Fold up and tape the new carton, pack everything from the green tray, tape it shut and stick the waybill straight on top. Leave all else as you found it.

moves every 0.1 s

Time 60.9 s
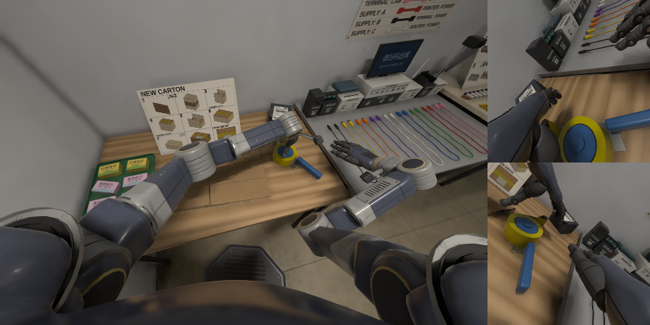C557 R599641339495598517473483595028t556604574i526640601m504653602r483644597l460623585e553626272 L551643367500600500451500413096t514535608i521371608m504373611r488374607l469379589e466592310 E503556

Lm500496498l500495494
L497505499t500496504i500506505m500504504r500504504l502504504
L494516500i500506505
L493523501500499500500t500496504i500506504m500506504r500506505l501504505
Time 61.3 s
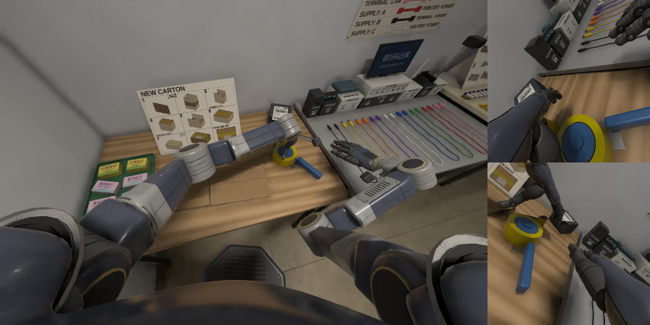C557 R599641339495598517473483595028t556604574i526640601m504653602r483644597l460623585e553626272 L550646368500600500451500413096t515533610i521374611m504373611r488374608l471380589e466593310 E503556

L495524501t500496503i500504503m500505504r500504503l500501501
L498521499
L500515499t500497502
L500508499i500501501m500501500l500499499
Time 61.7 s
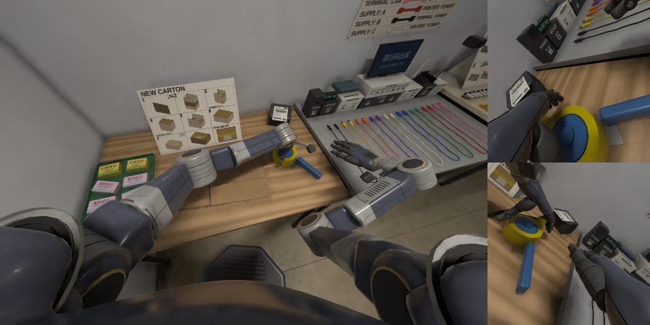C557 R599641339495598517473483595028t556604574i526641601m504653602r483644597l460623585e553626272 L549655368500600500451500413096t515529613i521378614m504378615r488377611l472383592e467596308 E503556

Lt500491505i500506503m500503501
Lt500499500i500501500m500501500
Li500499499m500499500
Lt500504498
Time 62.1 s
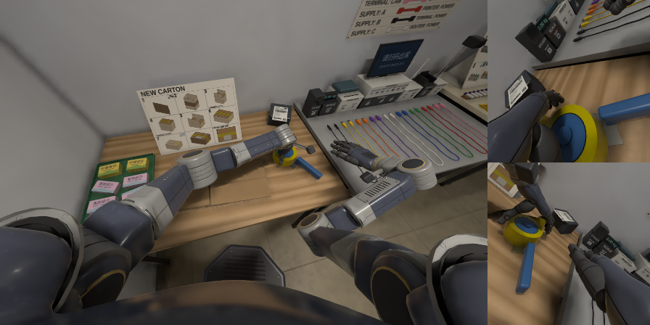C557 R599641339495598517473483595028t556604574i526641601m504653602r483644597l460623585e553626272 L549656368500600500451500413096t515526615i521380615m504379615r488377611l472382592e467597307 E503556

Lt500496503i500507505m500507505r500508506l500508507
Lt501488507i500510507m500511508r500512508l500512509
Lt500489507i500511508m500512508r499512508l500512509
Lt500492505i500510507m500512506r499512505l500509506
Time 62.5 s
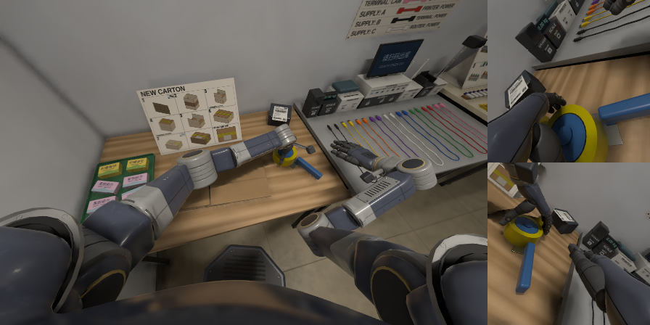C557 R599641339495598517473483595028t556604574i526641601m504653602r483644597l460623585e553626272 L549656368500600500451500413096t515518620i521388621m504388622r488388619l472393600e467597307 E503556

Lt500500501i500512505m500513503r500512503l501509505
Lt501508494i500514503m500512501r500511501
L499501499i500501500m500512500r500513501l500505503
Lt500502498i500499500m500501500r500504500
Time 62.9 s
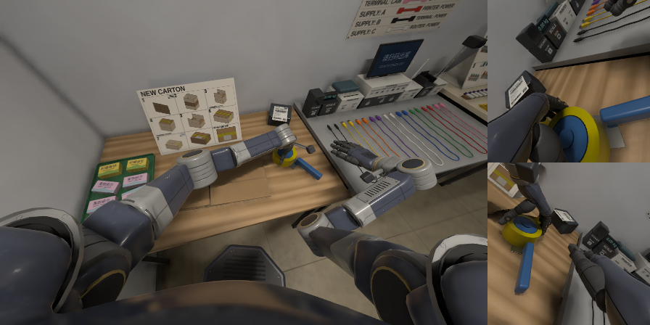C557 R599641339495598516473483595028t556604574i526641601m504653602r483644597l460623585e553626272 L549656368500600500451500413096t515524617i521400625m504402625r487402621l472402605e467597307 E503556

Lt500474510i500505502m500502501
Lt501457512i499518505m500505501
Lt502445508i499524504m500511500
Lt502449506i499525504m500514500
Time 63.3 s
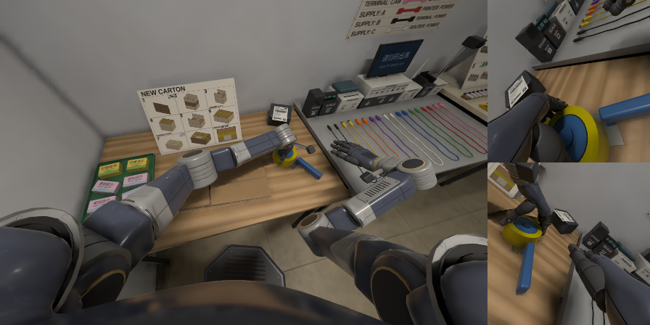C556 R599640339495598517473483595028t556604574i526641601m504653602r483644597l460623585e553626273 L549656368500600499451499413096t515518621i521397625m504400626r487402621l472403606e467596308 E503556

Lm500516500r500508501
Lt501453505r501509501
L499500500i499525504
L498498501
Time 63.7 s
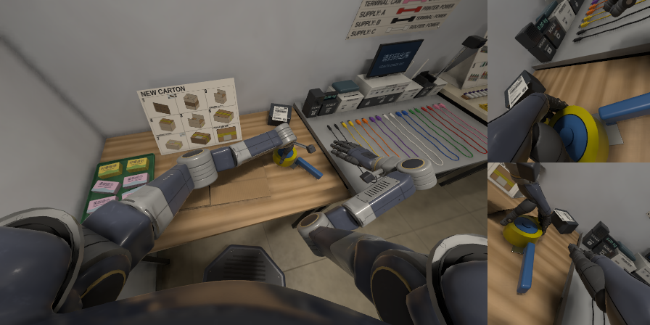C557 R599641339495598517473483595028t556604574i526641600m504653602r483644597l460623585e553626272 L549656368500600499451499413096t515517621i521398625m504400626r487403622l472403606e467596308 E503556

L498491501
L499481500t500453505r501506501
L500474499
L499473499e496490507
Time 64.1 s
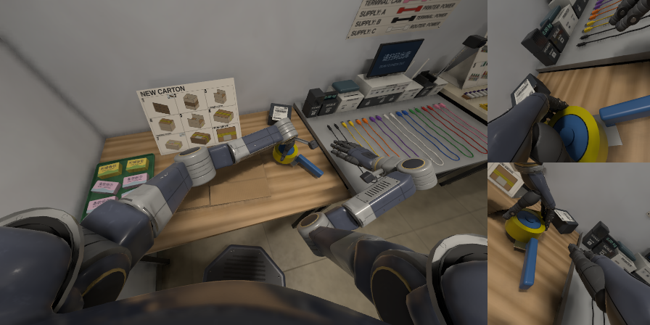C557 R599640339495598517473483595028t556604574i526641600m504653602r483644597l460623585e553626272 L549648368500600500451500413096t516516622i522398626m503400626r487403622l472403606e466595308 E503556

L499478499
Lt499455505r501507501
hold
L499498499m502517500
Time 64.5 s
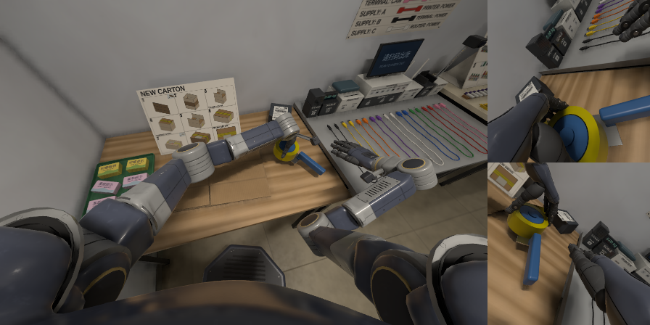C557 R599640339495598516473483595028t556604574i526641600m504653602r483644597l460623585e553626272 L549645368500600500451500413096t516517621i522398626m503400626r487403622l472403606e465593310 E503556

hold
L492495497498502499500
L480492494495504498500t498456505i497525503m501517499
R490499498499501502500 L467488492492506497500
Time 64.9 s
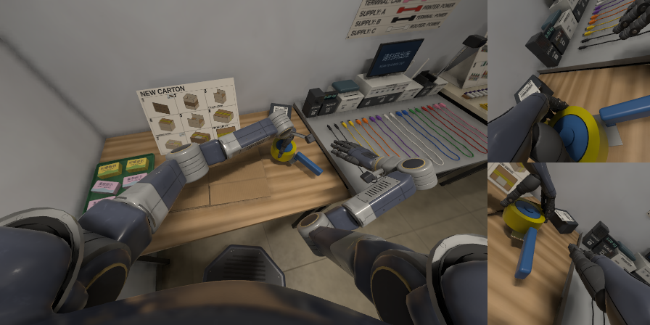C557 R599640339494598516473483595028t556604574i526641600m504653602r483644597l460623585e553626272 L543643366501600495448496415096t515517621i522399626m504400626r487403622l472403606e460594310 E503556

R475501495496503505500 L457485489489508496500
R460502493493505509500 L451482486489510496500e455508497
R449501491491507512500 L447482485491510495500e453509493
R443501490491508513500 L446483485493510494500e454511488
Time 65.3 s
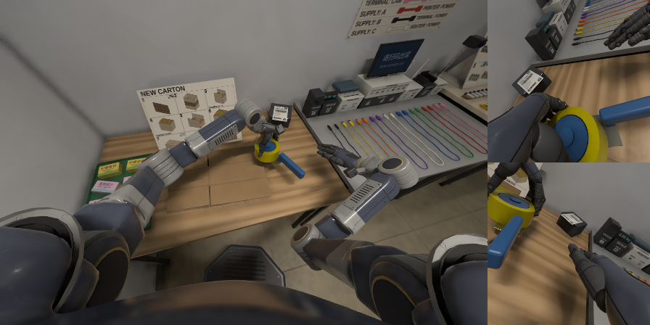C557 R580641335481598506484491598028t556604574i526641600m504653602r483644597l460623585e548629264 L523636360507598481436489424096t515517621i521400626m503400626r487403622l472403606e441599308 E503556

R441502490490508514500 L445484485494509494500e457511484
R440503491490508515500 L444485486496508495500t499457505i498523503e460511480
R439503491490508514500 L443486487498508494500e463512477
R438502491490508514500i500500499 L443487487500508494500e465512474
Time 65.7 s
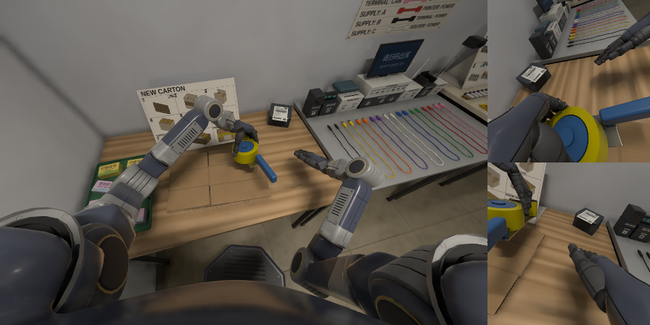C557 R553642331462592495496504600028t556604574i526641600m504653602r483644597l460623585e546632249 L498630354513596476426493433096t514517621i521400626m503400626r487403622l472403606e423605299 E503556

R438500490490508515500 L443488487502507495500e468511472
R439498490490508515500i500500499 L444489487503505495500t499458505r502507501e472510470
R441497492490509515500i500504495 L444491488504504495500e476510468
R442497493490509515500 L444494489505504496500e480509468
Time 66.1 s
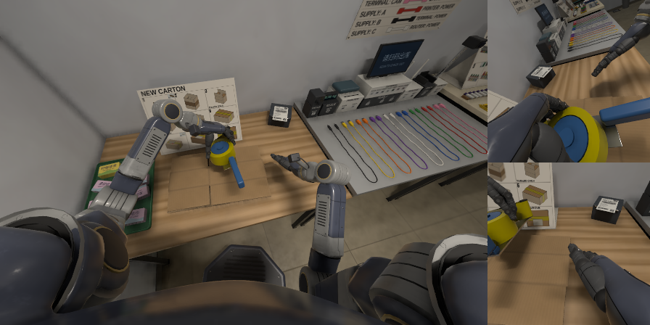C557 R526641327441580488507520598027t556604574i526639602m504653602r483644597l460623585e550633240 L474626350519597482421504438096t514517621i521400626m503401626r487404622l472403606e411610285 E503556

R443498493490508514500 L444496489505503497500e483508469
R442497493490508514500i501504495 L444497489506502498500t500459506i497522503m502516500e486507470
R440496494490508515500 L444498489506501498500e488506472
R439495495490509515500 L444499488506500499500e489504474
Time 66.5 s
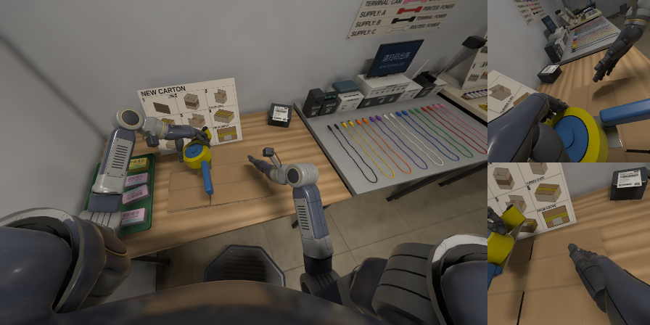C557 R499640324424563484512537592028t556604574i527641600m504653602r483644597l460623585e551633239 L449626345522597491420512441096t514518621i521401626m504401626r487404623l472403606e405614271 E503556

R440495494489509514500 L444500487505500501500e490502476
R441493493489508515500 L445502486505499502500e492501478
R442492493490508515500 L446504486504498503500e493500479
R443492494490509515500 L447505486503497504500e492498482
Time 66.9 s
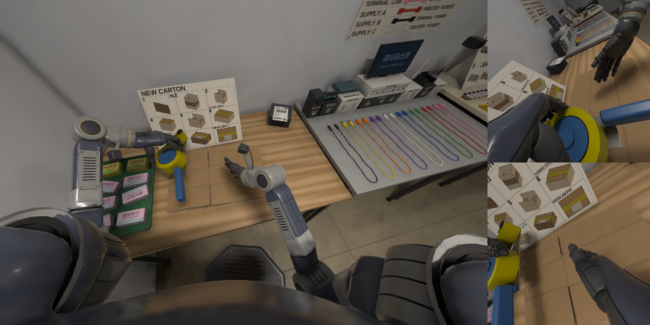C557 R472636322411543485513555583028t556604574i527641600m504653602r483644597l460623585e547633242 L425628340519598499421514440096t514518621i521401626m504402626r487404623l472403606e402615260 E503556

R443493494490509514500 L449506486502497505500e491496484
R443493495490509514500 L449506486502497505500e491495486
R442492496489509515500 L448505486501496506500e490493488
R441493496489509515500 L449505485500496507500e489491490
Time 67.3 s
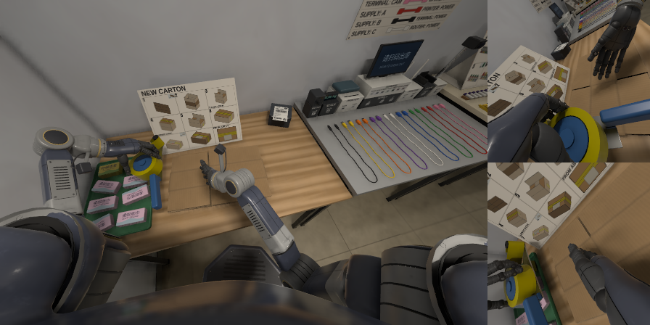C557 R445632320402520493509570571028t556604574i527641600m504653602r483644597l460623585e539632245 L401632334511599502424510436096t514518621i521401626m504402626r487404623l472403606e398613253 E503556

R441494496490509515500 L451506485499496507500t501459506r502506500e489491491
R442496496490509515500 L456506486498496507500e490491493
R442499497489509515500 L463505487498496506500e492492494
R448502497489509514500 L475502490499497505500e494494496
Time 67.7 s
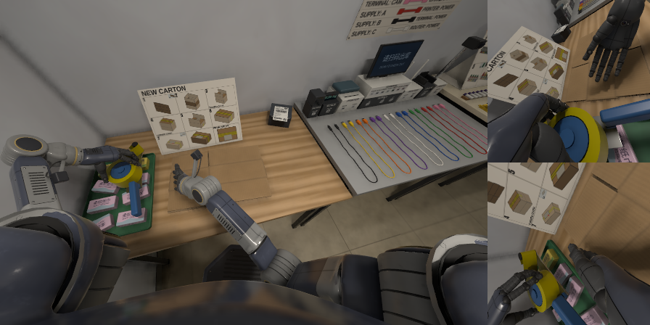C557 R419631319400497504500582557028t556604574i527641600m504653602r483644597l460623585e526628248 L383635328502600500427502431096t515518621i521401626m504402626r487405622l472403606e395610250 E503556

R458505498491508511500 L490500495e497497498
R474505500495505507500
R490502501498502503500
hold
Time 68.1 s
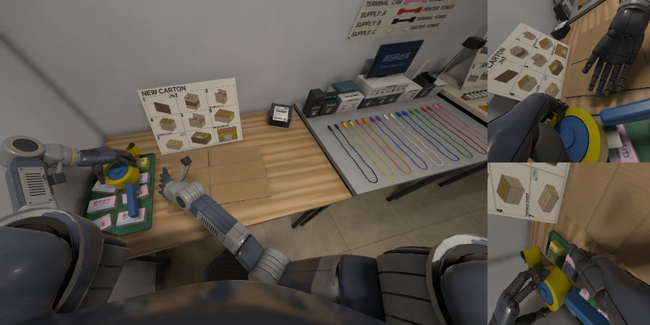C557 R408632319401489510496586551028t556604574i527641600m504653602r483644597l460623585e518624248 L381635327500600500428500431096t515518621i521401626m504402626r487405622l472403606e394609249 E503556

Ri499500500
Ri499500500
Ri500500499
Ri501500499
R502499499 L502497499
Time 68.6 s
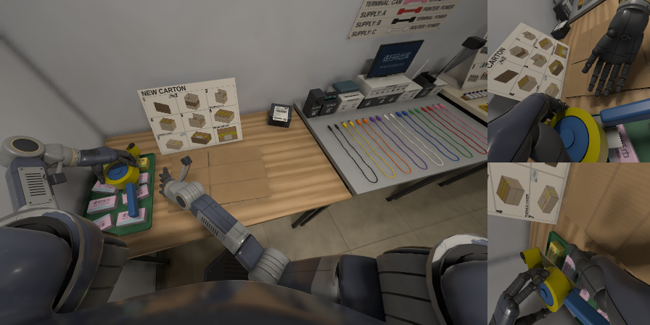C557 R409632319401489510496586552027t556604574i526638603m504653602r483644597l460623585e518624248 L381635327500600500428500431096t515518621i521401626m504402626r487405622l472403606e394609249 E503556

Ri501505494 L503497499
R502499499
Li496522503r503507500
hold
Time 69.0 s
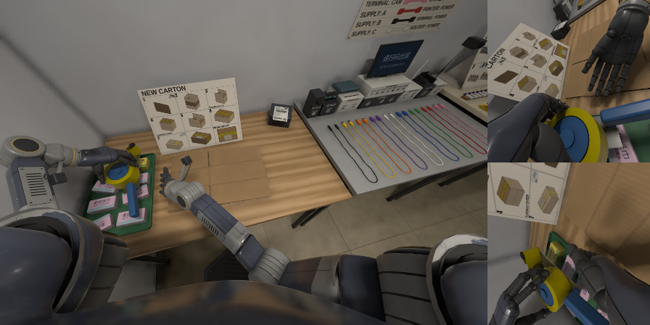C557 R409632319401489510496586552028t556604574i527641601m504653602r483644597l460623585e518624248 L382635327500600500428500431096t515518621i521401626m504402626r487405622l472403606e394609249 E503556

R501501499
R499511500
R498520501 Lr502504500
R499519500
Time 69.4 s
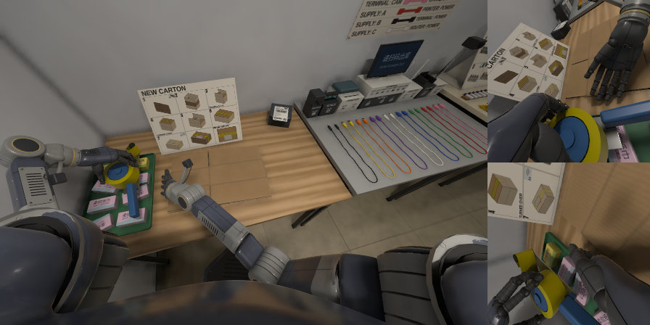C557 R408638320401489510496586551028t556604574i527641600m504653602r483644597l460623585e518624249 L382635327500600500428500431096t515518621i521401626m504402626r487405622l472403606e394609249 E503556

R502513499
R507506499
R512501500
R517500502r498503497
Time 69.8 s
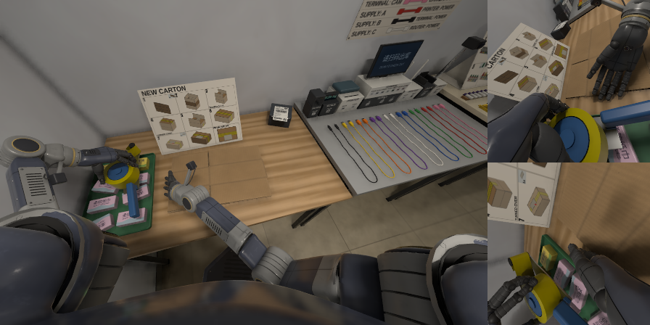C556 R411640320401489510496586552028t556604574i527641600m504653602r484642600l460623585e521625249 L382635328500600500428500431096t515518621i521401626m504402626r487405622l472403606e394609249 E503556

R520500503
R522501503m501501499
R524501503500500500500
R526501502r498504496
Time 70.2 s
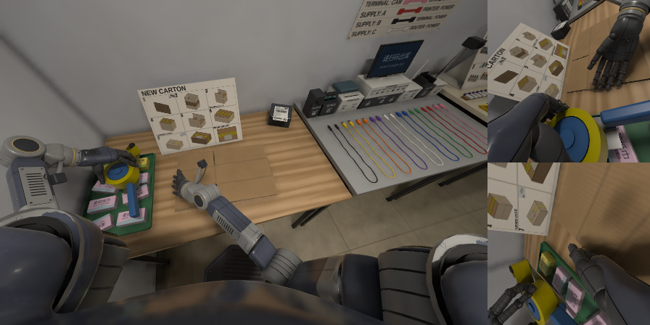C556 R420640322401489510496586552028t556604574i527641600m505653603r483642600l460623585e527628248 L382635328500600500428500431096t515518621i521401626m504402626r487405622l472403606e394609249 E503556

R527500502
R528500503m500503496r498505495
R530501504r498504496
R530502505i499500500m500503495r498504495
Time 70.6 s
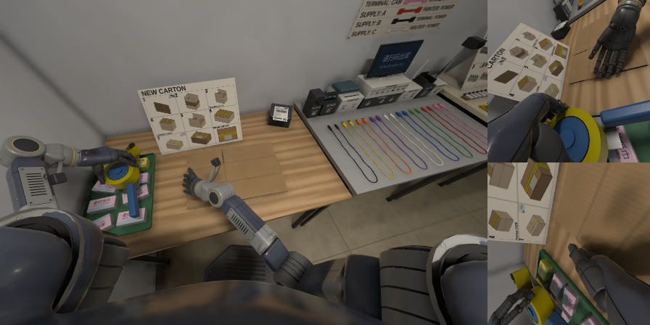C556 R432640324401489510495585552028t556604574i527641600m505654602r483643600l460623585e535631247 L382635328500600500428500431096t515518621i521401626m504402626r487405622l472403606e394609249 E503556

R530502505m500502497 L503498499
R529502504m499501498 L515499502
R529502504i500500499m499500499r498505494 L529501506
R528502504 L534503508
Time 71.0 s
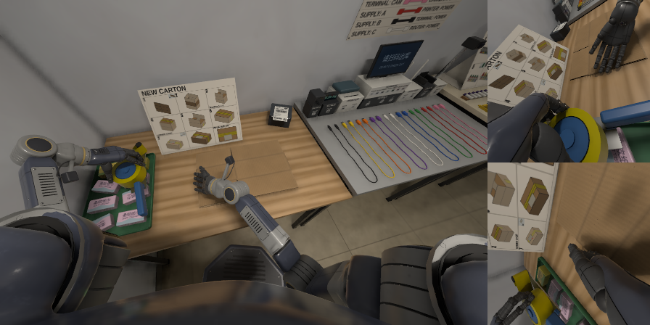C556 R443640326401488510495585552026t556604574i526639603m504652602r483643600l460623585e542632245 L390636330500600500428500431096t515518621i521401626m504402626r487405622l472403606e397612249 E503556

R527502504m500499500r498505493 L532504507
R523502503i501504495m500501499 L528504506
R520503503i501506493r497505492 L526505505
R517502502m501503498 L525506505e507506500
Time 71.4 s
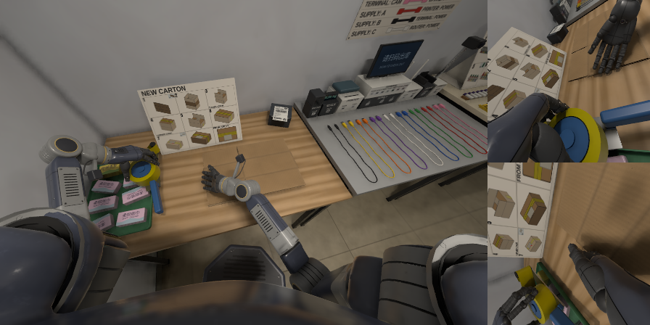C556 R452640328401488510495585552026t556604574i526640602m504651603r483643601l460623585e546633243 L402639333500600500428500431096t515518621i521401626m504402626r487405622l472403606e401616250 E503556

R514502501m501502499r497506491 L524507505
R506501499r497507490 L522508504
R498497499m500502498 L521509504
R497483498r497507489 L520510504
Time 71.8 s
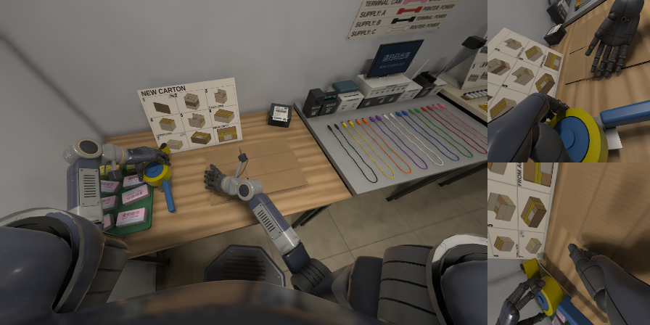C557 R453639328401489510496586552028t556604574i526641601m505653602r481646597l460623585e546633243 L411644335500600500428500431096t515518621i521401626m504402626r487405622l472403606e405619250 E503556

R499471497m500501499r498505491 L517510503
R500477498r501502496 L510505501
Rm500499501r502500500 L504500499
hold
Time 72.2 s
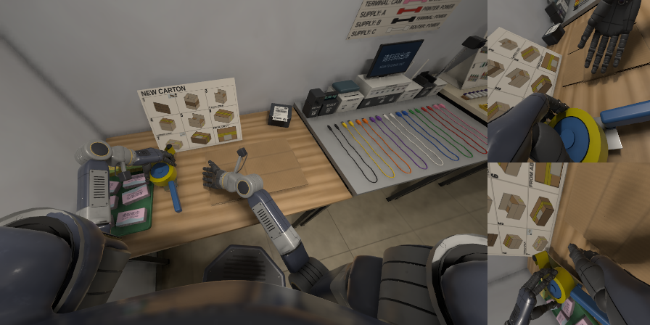C557 R453632328401489510496586551028t556604574i526641600m505653602r482646596l460623585e545633243 L414647336500600500428500431096t515518621i521401626m504402626r487405622l472403606e408621250 E503556

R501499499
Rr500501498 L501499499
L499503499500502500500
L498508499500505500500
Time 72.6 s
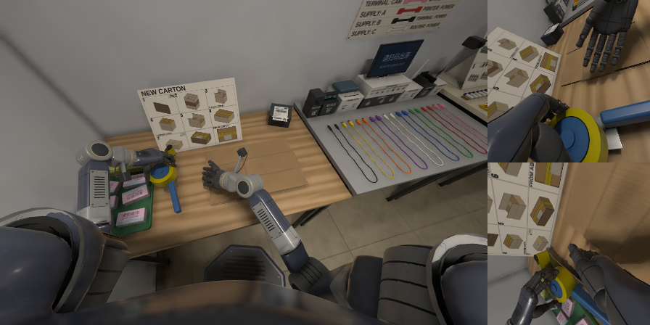C557 R453631328401489510496586551028t556604574i526641600m505653602r483644598l460623585e545633243 L414648336500600500426500433096t515518621i521401626m504402626r487405622l472403606e408621250 E503556

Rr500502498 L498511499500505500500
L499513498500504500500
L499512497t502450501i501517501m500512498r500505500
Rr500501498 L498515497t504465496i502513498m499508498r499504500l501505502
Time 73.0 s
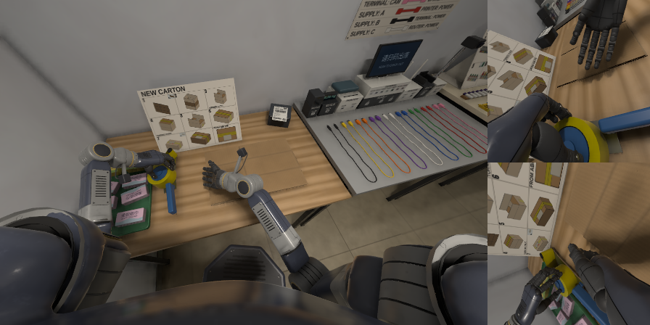C556 R452631328401489510496585552028t556604574i526641600m505653602r482646596l460623585e544633244 L412651337499600501423500437056t510485627i520416629m505411626r488410622l472403606e406621252 E503556

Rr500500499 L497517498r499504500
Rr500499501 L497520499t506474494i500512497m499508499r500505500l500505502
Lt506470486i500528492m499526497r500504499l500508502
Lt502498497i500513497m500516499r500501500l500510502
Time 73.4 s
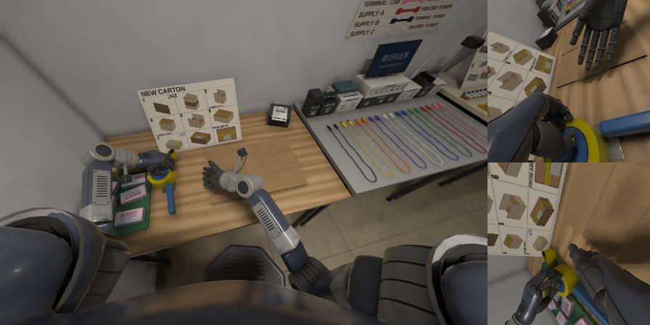C556 R452631328401489510496586552028t556604574i526641600m505653602r482646597l460623585e544633244 L413651337501600502422502437008t517451618i521427625m504429622r488415622l472412609e407621252 E503556

Rr500499501 L495516497t500508500i500513497m500510500r500503500l500519500
L495516496t498535508i499491502m500488504r499505500l499501500
Lt498539505i499480501m500481504r499497500l500491499
Lt498546504i499474501m500477504r500493500
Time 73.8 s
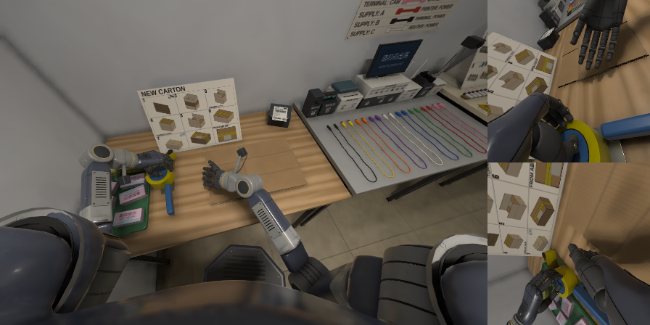C556 R452631328401489510496585552028t556604574i526641600m505653602r483645598l460623585e544633245 L413651337502600503423503436028t517465620i521418625m504426623r487416622l472413610e407622252 E503556

Lt498549502i499475499m500473503
Lt498550500i500495500m500472502l500497499
Lt499550497i500505500m500488500
R499500501 L494517495t499550495m500505500
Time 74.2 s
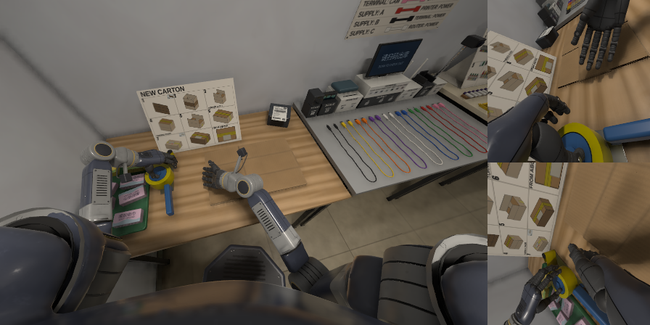C556 R452631328401489510495586552028t556604574i526641600m505653602r483645598l460623585e543633244 L413651337499600501423500436074t516493625i520408625m504400625r488411622l472409608e406621252 E503556

R506496506499497503500 L493512494t498544492m500511500
R517491512498494506500 L496498497t499517493m500509500
R530488516497492509500 L500482498t499503498e494495499
R539488518496491511500 L503476498t499486504
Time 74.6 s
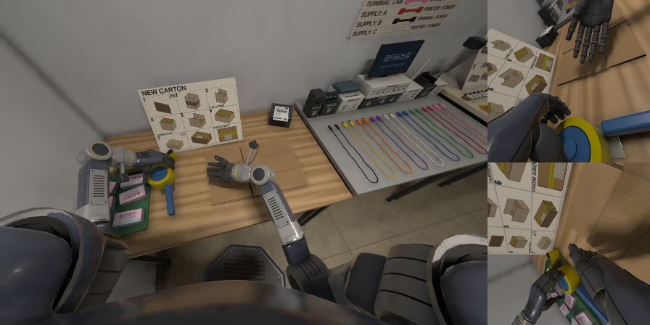C557 R463627333402479502482587547028t556604574i526641600m505653602r482645598l460623585e544633246 L413649336500600500423500436096t515525617i520410625m504410625r488410622l472408608e407620251 E503556

R543489521497490511500i501500500 L503474498t500475507
R543491522497490510500i500500499 L502474500499499499500t503476506
R544493523497492509500 L506478504496495497500t503483503
R546495524497493507500i500500499 L512482506492490494500
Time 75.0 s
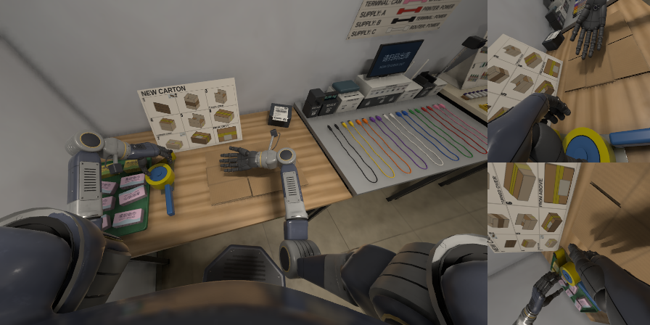C557 R482623343407465491464585539027t556604574i526639603m505653602r482645598l460623585e539630257 L415639337504600496427500432073t517498624i520410625m504410625r488410622l472408608e403617253 E503556

R547494524498493505500i501504495 L517483508488485491500t498496500
R547493523498495504500 L521484509485481489500
R547494522498496501500 L523488509484480488500
R548496522499498498500i500504495 L523491509484480488500e500496515
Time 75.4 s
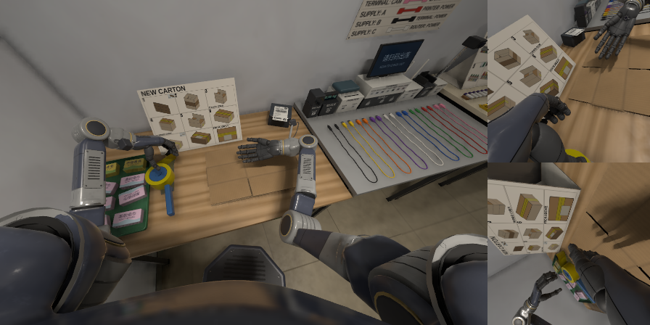C557 R502621354409461485458585533028t556604574i527640601m505653602r482645598l460623585e540624274 L424633340524594477448493415070t515495624i520410625m504410625r488410622l472408608e402615261 E503556

R549498521500500495500 L524494509484481488500e501497513
R549499519501501493500 L525497509484481488500
R548500517501503490500 L525499509484480487500
R548501515501505487500 L526500510484480487500
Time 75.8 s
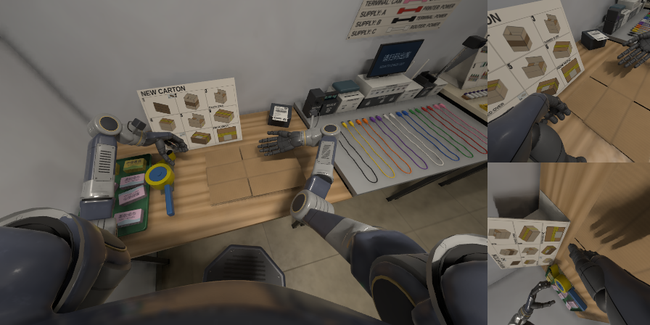C557 R523621363405473488470589535028t556604574i526640601m505653602r482645598l460623585e548618286 L436631344550580467472478406070t515495624i520410625m504410625r488410622l472408608e404615266 E503556

R547501510502506485500 L526499510484480488500
R547503507502507485500 L525498510484481488500
R547504504502508485500 L525498510484481488500
R547504501502509484500 L526498511484480488500
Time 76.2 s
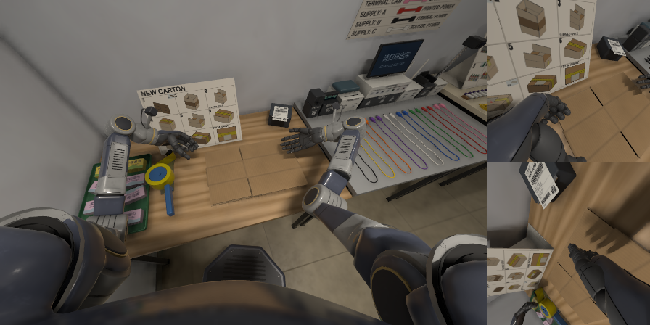C557 R544624367400496499496592539028t556604574i526641601m505653602r482645598l460623585e557615289 L448630349573560467494458409070t515495624i520410625m504410625r488410622l472408608e408617269 E503556

R547503499502510484500 L526497511484480488500
R546504498502511486500 L525497511484481488500e507502506
R545505496502511487500 L524497512483481488500
R542506494502511488500 L523497513483480488500
